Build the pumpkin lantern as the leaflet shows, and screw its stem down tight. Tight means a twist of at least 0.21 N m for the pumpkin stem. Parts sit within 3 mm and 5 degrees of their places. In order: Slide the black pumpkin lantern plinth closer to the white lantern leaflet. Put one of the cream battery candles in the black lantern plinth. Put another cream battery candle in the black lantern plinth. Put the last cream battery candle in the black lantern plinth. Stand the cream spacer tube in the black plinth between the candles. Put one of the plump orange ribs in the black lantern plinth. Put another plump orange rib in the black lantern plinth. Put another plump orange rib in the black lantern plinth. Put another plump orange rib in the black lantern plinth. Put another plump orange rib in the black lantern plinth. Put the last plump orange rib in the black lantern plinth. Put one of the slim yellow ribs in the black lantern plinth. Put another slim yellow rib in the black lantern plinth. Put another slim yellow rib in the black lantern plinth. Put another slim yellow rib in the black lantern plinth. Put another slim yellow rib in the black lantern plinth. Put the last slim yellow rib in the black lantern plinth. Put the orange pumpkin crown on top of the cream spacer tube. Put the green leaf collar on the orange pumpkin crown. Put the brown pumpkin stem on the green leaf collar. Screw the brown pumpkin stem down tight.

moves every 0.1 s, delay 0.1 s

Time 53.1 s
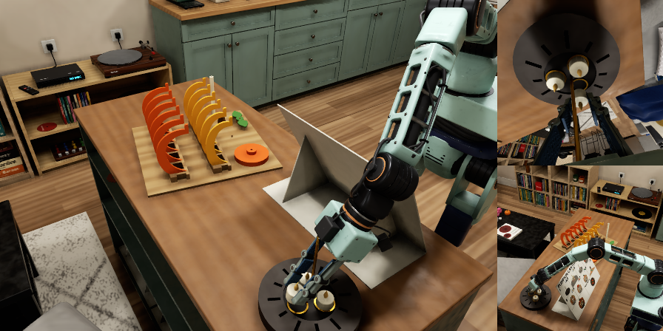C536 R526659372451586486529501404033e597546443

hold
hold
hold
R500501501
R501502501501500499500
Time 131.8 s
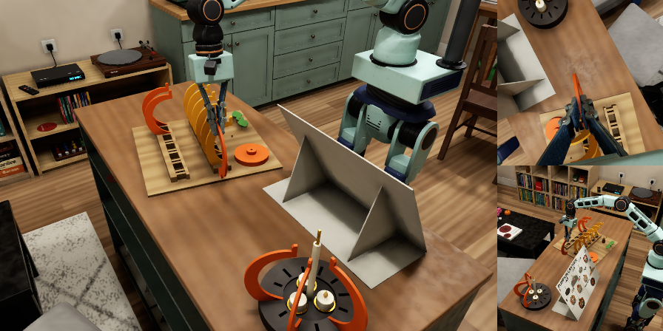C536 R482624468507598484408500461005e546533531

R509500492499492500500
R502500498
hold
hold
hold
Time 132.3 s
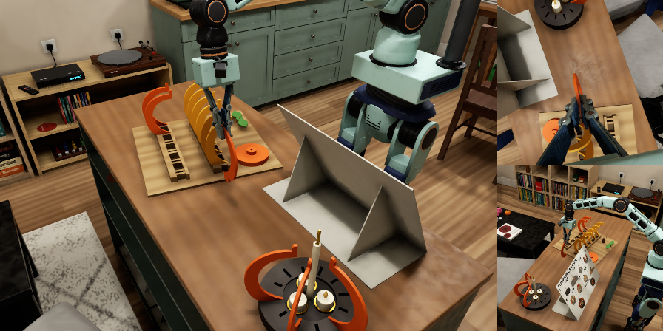C536 R485624464508598484412500452005e546533528

B500503500
B500507500
B500512500
B500517500
B501521500
B501525500
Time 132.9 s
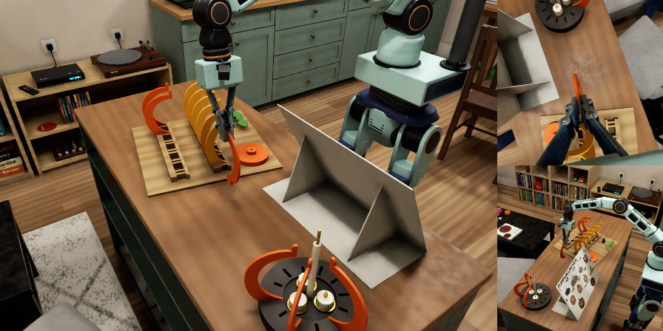C536 R488624461509598484412500452005e549533525

B500529500
B500532500
B501534500
B501536500
B500536500
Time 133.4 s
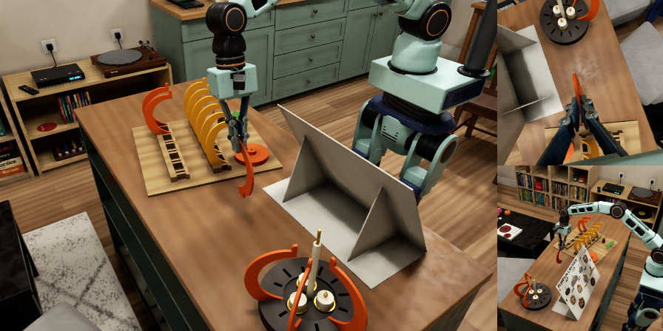C536 R496624447508598484412500452005e557533511

B500537500
B501537500
B501536500
B501534500
B500533500
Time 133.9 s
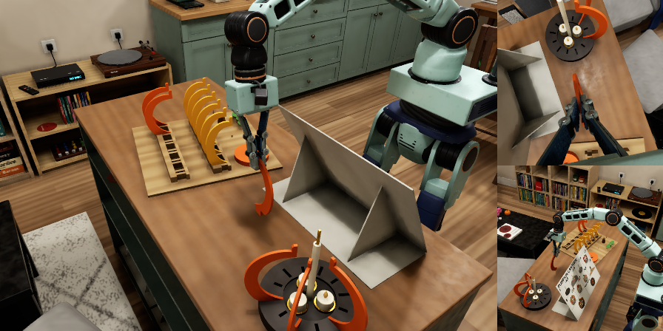C536 R507624430508598484412500452005e568533494

B500530500
B500526500
B501522500
B501518500
B500514500
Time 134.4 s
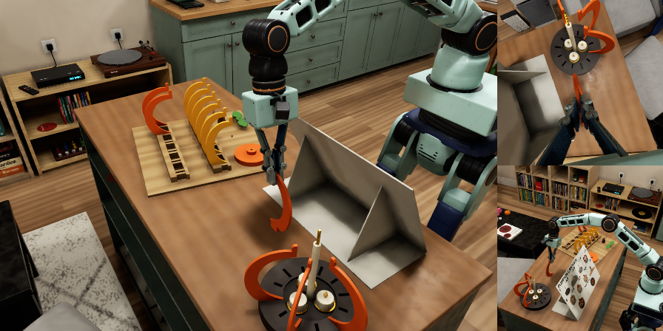C536 R515624417508598484412500452005e576533481

B500509500
B500504500
hold
hold
hold
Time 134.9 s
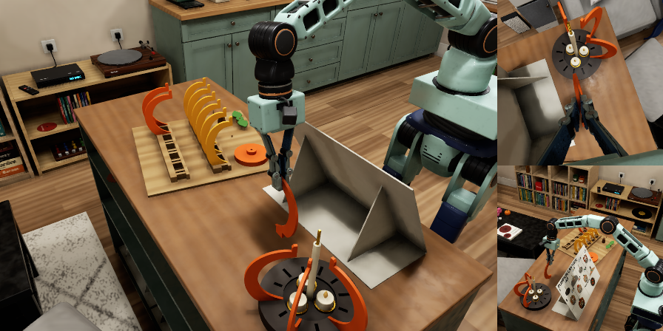C536 R518624414508598484412500452005e578533478

hold
R508501492500492500500
R518502482500482500500
R529504470501472500500
R537505462501465500500
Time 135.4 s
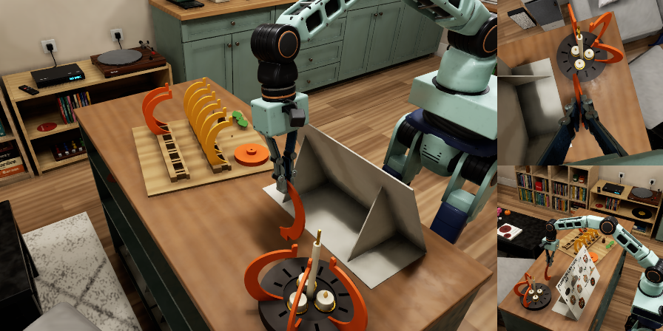C536 R521625410511598485419500441005e579534476

R541507457501460501500
R541508457500459501500
R538510458500461501500
R534512460499464501500
R524511470499473502500
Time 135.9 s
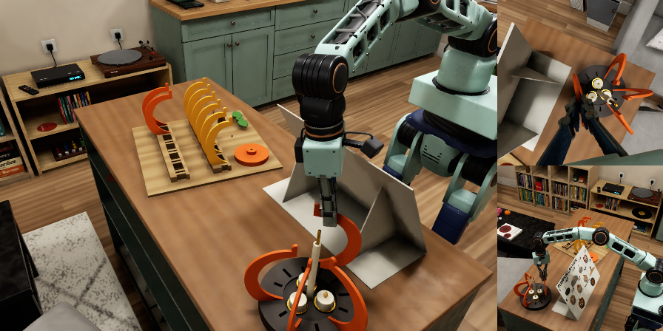C536 R542628388516599497478501402005e584545458

R515508480499483502500
R507504490499492501500
hold
hold
R500500500500500499500
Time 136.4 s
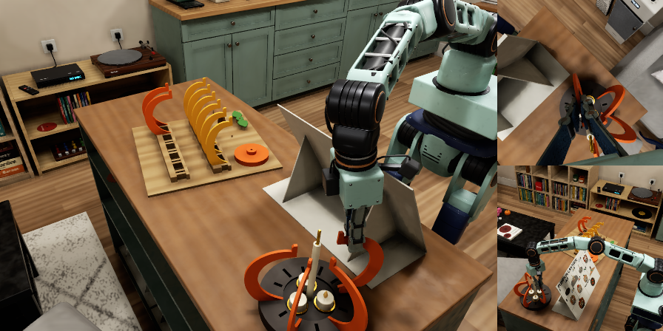C536 R549632378514599501507500400005e588551450

R500500500
hold
hold
R500501499500500501500
R500503497
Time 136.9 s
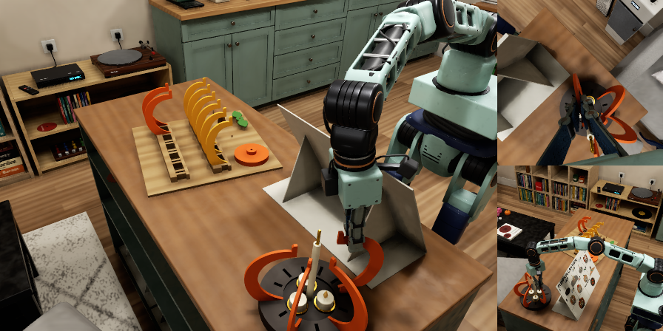C536 R549632378515599501507500400005e588552450

R500503498
hold
hold
hold
hold
hold
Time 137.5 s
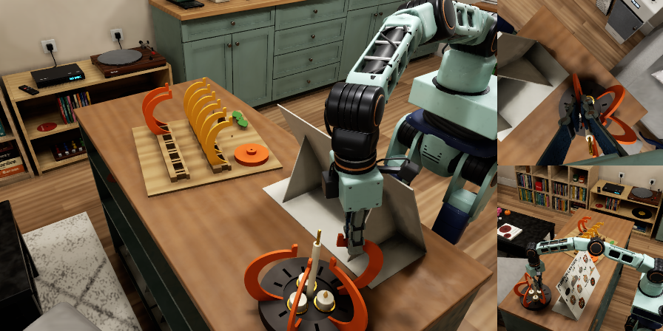C536 R549633377514599501507500400005e588553449

R500501499
R500502499
R500503500
hold
R500502500
R500504500
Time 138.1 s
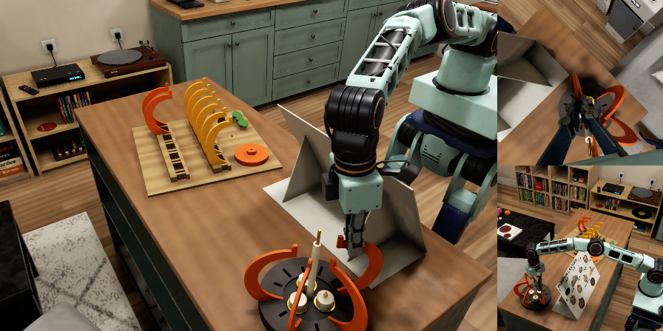C536 R549634377514599501507500400005e588553449

R500506500
R500506500
R500506500
R500505500
R500505500
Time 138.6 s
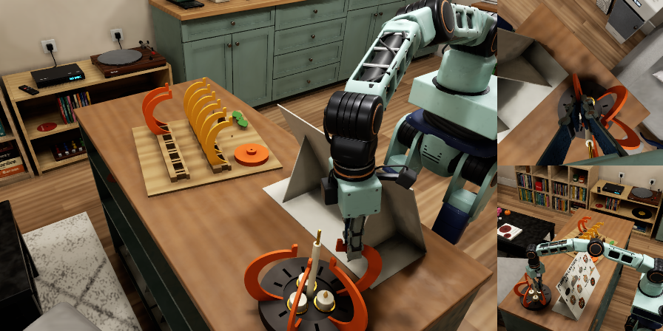C536 R549637377514599501507500400005e588554449

R500504500
R500503500
R500502500
R500503500
R500504500
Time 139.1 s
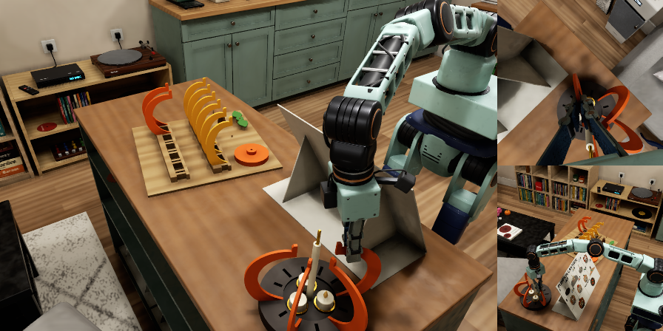C536 R549638377514599501507500400005e588555449

R500500500
hold
hold
hold
hold
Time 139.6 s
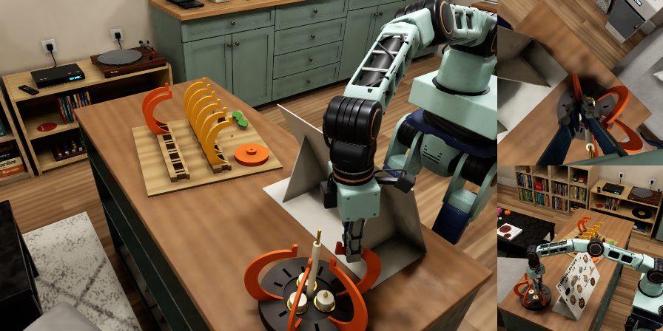C536 R549638377514599501507500400005e588555449

hold
R500500500500500500514
R500500500501500500511
hold
hold
hold
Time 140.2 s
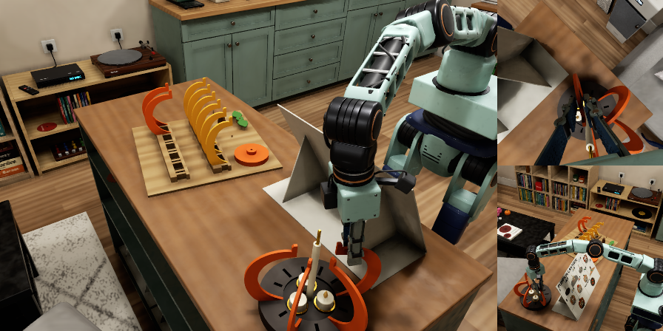C536 R549638377514599502507501400017e588555448

hold
R499491500
R498481500
R498475504499503500500
R498476510499508499507
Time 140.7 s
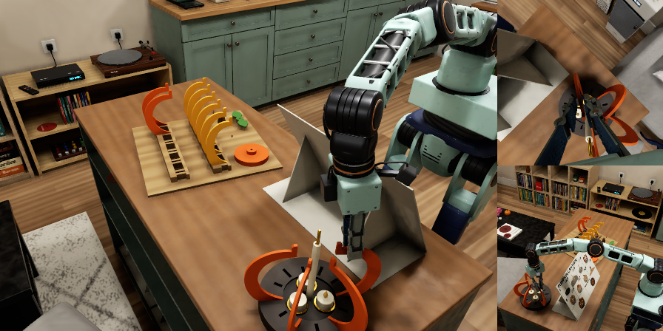C536 R549633378514599502507501400017e589554448

R496475517499514499500
R494476522499518498500
R489478528499522498500
R484482533499525498500
R478487539500528499500
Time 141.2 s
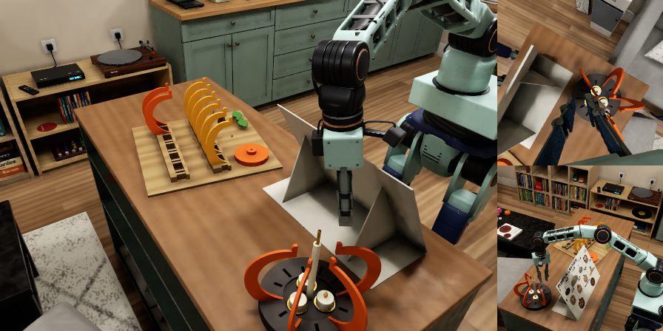C536 R545621389515599494475498403024e586537461

R472491543500530499500
R468494546499532498500
R465496548499533498500
R464499548500532499500
R463500548500532499500
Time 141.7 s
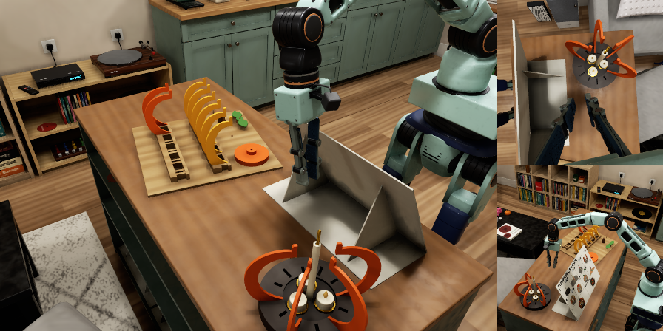C536 R529617413511598484425498434024e584524479

R463502547500532499500
R463503548500532499500
R462503548500532500500
R463504547499531500500
R463505547499531500500
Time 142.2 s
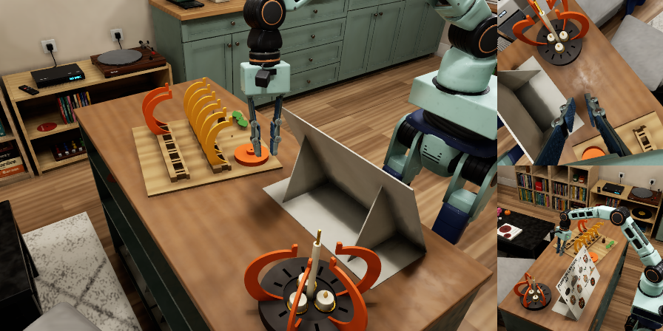C536 R509618439501598480401499488024e582521491

R462505548500531500500
R462504548500532500500
R462505548499532500500
R463505547499531500500
R462506547500530500500
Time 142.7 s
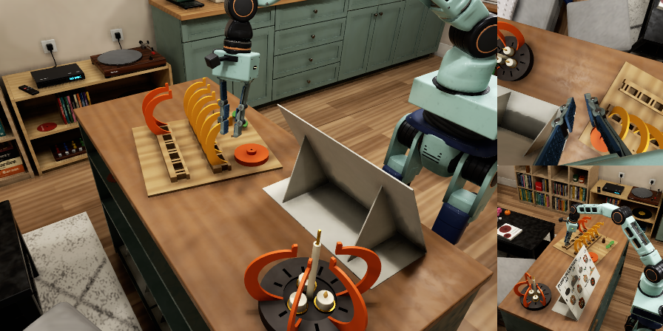C536 R488621466490598480411500546024e577525499

R462506547500531501500
R463506548500531501500
R465504546499530501500
R468504541500527501500
R475504531500520501500
